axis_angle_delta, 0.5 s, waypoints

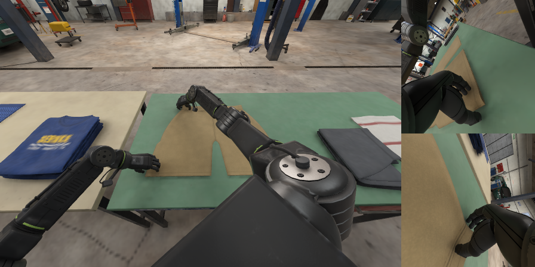R 717 -379 834, 30 -30 -91, 72 69 1, 47, tips 12 10 105, 17 73 105, 3 65 105, -10 65 102, -23 65 92. L 450 -31 833, 13 -11 -99, 47 88 -4, 46, tips 11 -8 104, 17 -68 105, 3 -65 105, -10 -65 102, -23 -63 91. Base. Head -37 49. Camera 115 -47 1370, 52 -40 -75, -61 -80 0

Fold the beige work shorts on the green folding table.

right position: -0.5 -0.7 -0.3; rotation: -0.40 0.92 0.00 0.4; gripper: 3.2; thumb: 0.0 0.7 0.0; index: 0.1 -0.5 0.0; middle: 0.0 -1.0 0.0; ring: 0.0 -1.0 0.0; little: 0.0 -1.0 0.0
left position: -0.4 -0.7 -0.3; rotation: -0.27 0.93 -0.27 0.2; gripper: 2.9; thumb: 0.1 -0.9 0.0; index: 0.1 0.8 0.0; middle: 0.0 1.0 0.0; ring: 0.0 1.0 0.0; little: 0.0 1.0 0.0
base: 0.0 0.0 0.0
